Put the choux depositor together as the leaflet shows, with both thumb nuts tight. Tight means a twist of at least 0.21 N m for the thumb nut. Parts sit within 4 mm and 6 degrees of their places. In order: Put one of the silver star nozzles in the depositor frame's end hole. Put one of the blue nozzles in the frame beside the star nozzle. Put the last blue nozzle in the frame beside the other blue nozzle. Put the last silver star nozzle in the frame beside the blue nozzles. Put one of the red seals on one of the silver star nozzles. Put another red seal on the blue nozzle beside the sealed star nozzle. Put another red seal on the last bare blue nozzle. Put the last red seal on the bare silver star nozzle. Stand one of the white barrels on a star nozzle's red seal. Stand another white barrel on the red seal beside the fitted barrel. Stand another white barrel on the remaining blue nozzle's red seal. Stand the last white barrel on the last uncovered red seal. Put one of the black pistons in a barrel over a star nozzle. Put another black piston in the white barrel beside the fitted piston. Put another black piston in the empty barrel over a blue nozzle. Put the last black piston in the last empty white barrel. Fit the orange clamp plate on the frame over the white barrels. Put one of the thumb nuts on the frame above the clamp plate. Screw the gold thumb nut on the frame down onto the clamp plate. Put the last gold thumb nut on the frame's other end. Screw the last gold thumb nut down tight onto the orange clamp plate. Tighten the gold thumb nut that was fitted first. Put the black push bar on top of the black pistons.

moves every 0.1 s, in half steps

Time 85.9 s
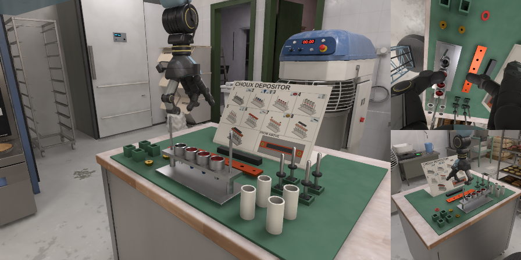C517 R489541442500600500559500581043t500466657i530617663m500532660r470625657e466366403

R463500603500462500500
R465510602502462499500i500505496
R468520600502464499500
R469532597502466499500i500505496
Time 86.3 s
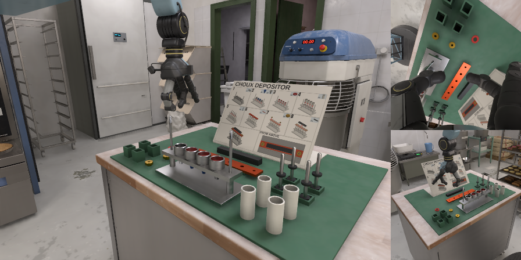C517 R481543463500600500536500593043t500466657i530619662m500532660r470625657e459374408

R467546594500468500500i500505496
R470562585500474500500i500504496
R477574576503480501500
R481586561503484501500i500504496
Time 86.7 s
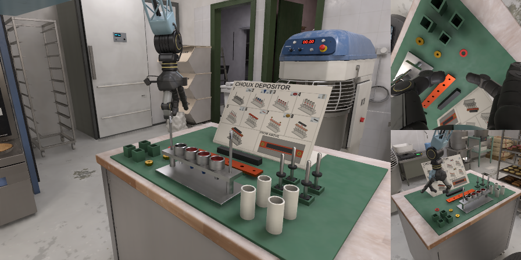C517 R474556482500600499515501599043t500466657i530621661m500532660r470625657e456391416

R486596546503490501500
R490604532503494501500
R494606520504496500500
R497592511
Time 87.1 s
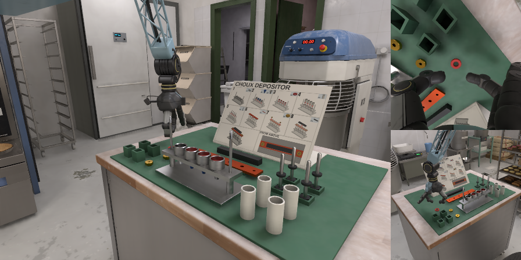C517 R472577489500600499510501599043t500466657i530621660m500532660r470625657e457412422

R500570504e496562509
R501542502e499538506
R502518499e502516503
Ri500505496
